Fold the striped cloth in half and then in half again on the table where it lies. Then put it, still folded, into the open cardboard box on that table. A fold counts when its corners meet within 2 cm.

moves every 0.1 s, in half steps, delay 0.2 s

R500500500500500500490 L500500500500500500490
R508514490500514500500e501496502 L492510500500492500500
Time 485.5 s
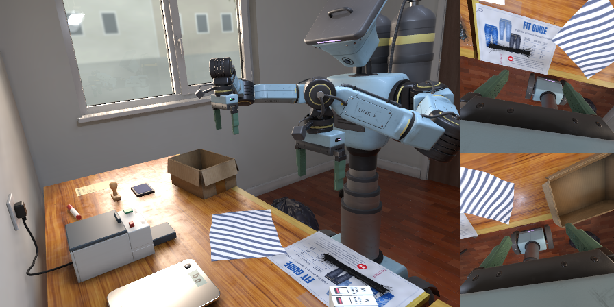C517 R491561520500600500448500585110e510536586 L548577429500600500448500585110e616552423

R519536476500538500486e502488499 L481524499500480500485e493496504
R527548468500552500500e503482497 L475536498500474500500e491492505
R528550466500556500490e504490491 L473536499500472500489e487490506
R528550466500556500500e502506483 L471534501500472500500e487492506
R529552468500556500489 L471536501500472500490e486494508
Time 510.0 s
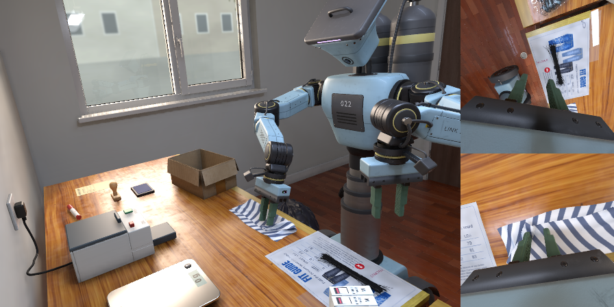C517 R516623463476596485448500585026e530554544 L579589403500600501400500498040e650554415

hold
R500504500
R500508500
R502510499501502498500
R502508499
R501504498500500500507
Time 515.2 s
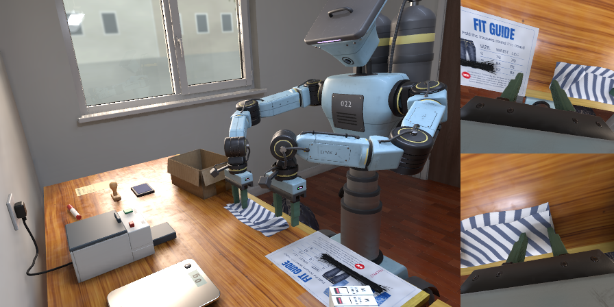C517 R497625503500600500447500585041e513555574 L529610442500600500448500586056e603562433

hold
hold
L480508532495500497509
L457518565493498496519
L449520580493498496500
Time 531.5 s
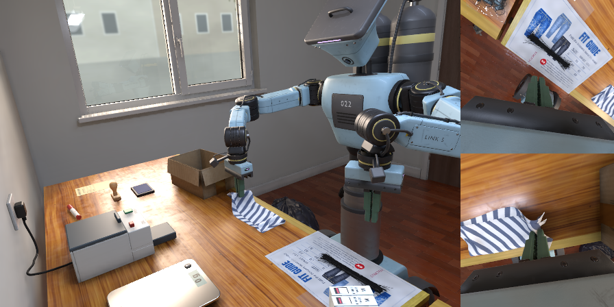C517 R498617502499600502448498585003e513551574 L572594408500600500417500555003e645557415

R511474480
R524450458498500501500
R531448446
R534464441
R535486437
R535508439
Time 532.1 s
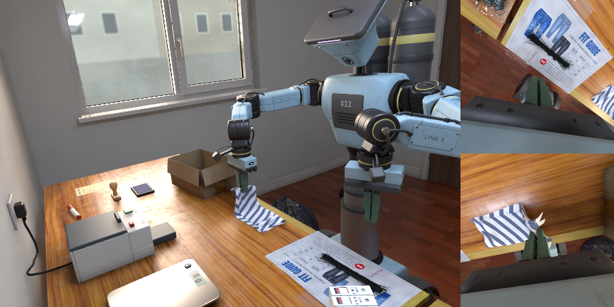C517 R502609494499600501448499585003e515547568 L572594408500600500417500555003e645557415

R534528441498500499500
R531540446
R525544456
R520542466
R512540474
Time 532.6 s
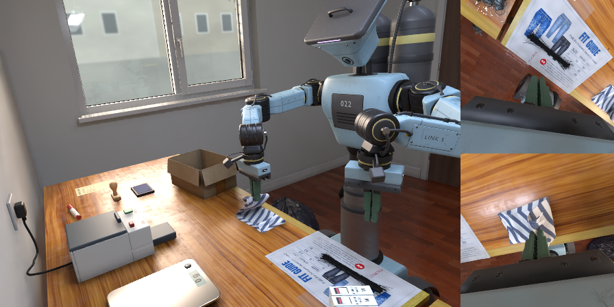C517 R512612478500600500448500585003e523550551 L572594409500600500417500555003e645557415

R510538483498500501515
R506524490
hold
hold
R500498500500500500514
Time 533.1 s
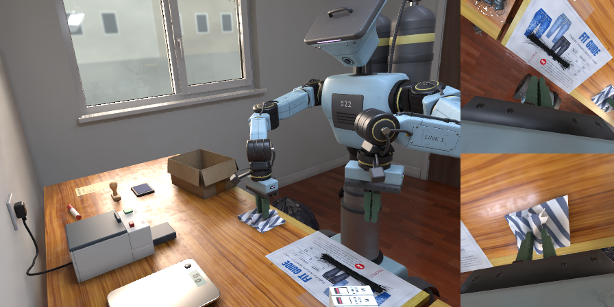C517 R515622472500600500448500585018e529555544 L572594408500600500417500555003e645557415

R501492498
R501484498500500500513
R497484505
R492486515500500500511
R484490525
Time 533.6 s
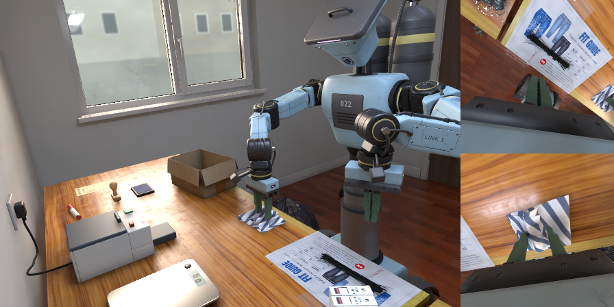C517 R515620471500600500448500585045e529554544 L572594408500600500417500555003e645557415

R481492530
R487496520
hold
hold
R508512485493500496500
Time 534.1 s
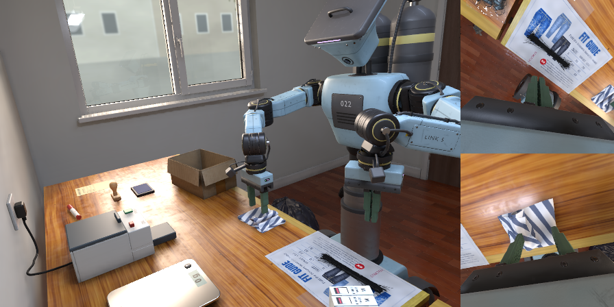C517 R512617477500600499448500585056e524553550 L572594409500600500417500555003e645557415

R513526472487500491500
R510528477487500491500
R507520486490500494500
R511508480488500493500
R520500468483500490500
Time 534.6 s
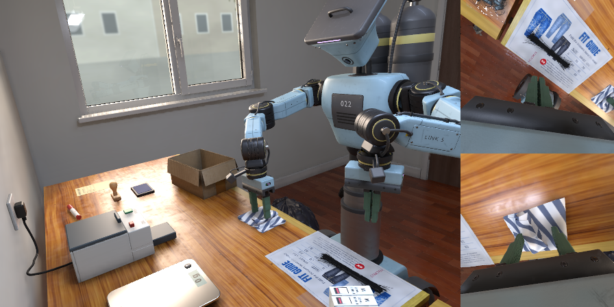C517 R514622473505600493448509585056e525556550 L572594408500600500417500555003e645557415

R526496458480500489500
R527494453480500487500
R526492450477500485500
R521492449478500487500
R517492448480500489500
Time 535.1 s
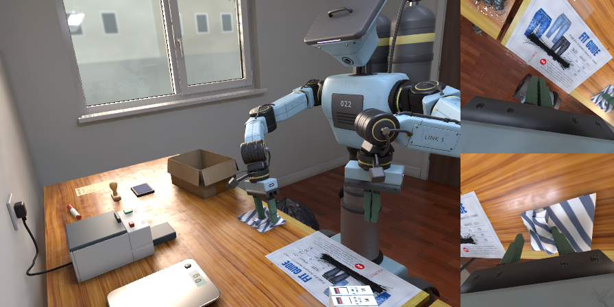C517 R519622463514596477450527582056e527559549 L572594409500600500417500555003e645557415

R515490448480500489500
R511472458485500492500
R507456471490500494500
R504468484
R501490496
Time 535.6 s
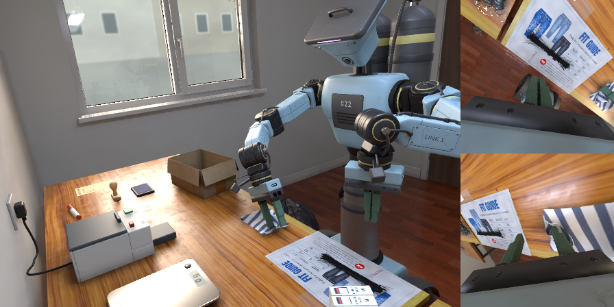C517 R524618450524589461454546576056e532561543 L572594408500600500417500555003e645557415

hold
R500500500
hold
R501500502501500502475
R492496517512502513500
R478490535526504528460
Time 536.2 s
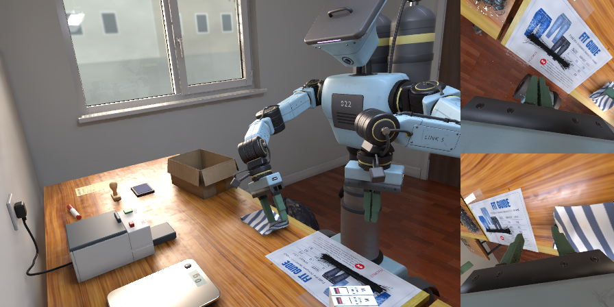C517 R524614448525588459454548575056e533560542 L572594408500600500417500555003e645557415

R473494545535504536500
R470506550535504536483
R473522547532502533500
R477534539526502526500
R488538524517502516500
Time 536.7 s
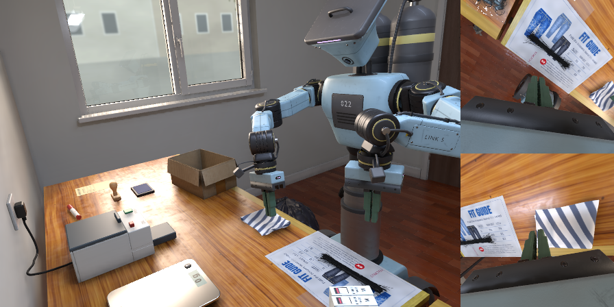C517 R519613457501598480448518584003e531553542 L572594408500600500417500555003e645557415

R496538509
R505528495
R515518486
R523508484
R523502486
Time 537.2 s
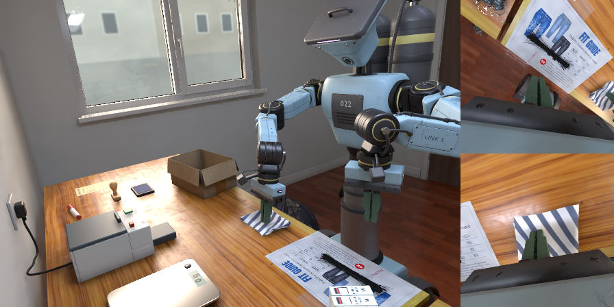C517 R516622462488599493448500586003e534555539 L572594409500600500417500555003e645557415

R529500492
R535500501
R539498506
R537494509
R527480507
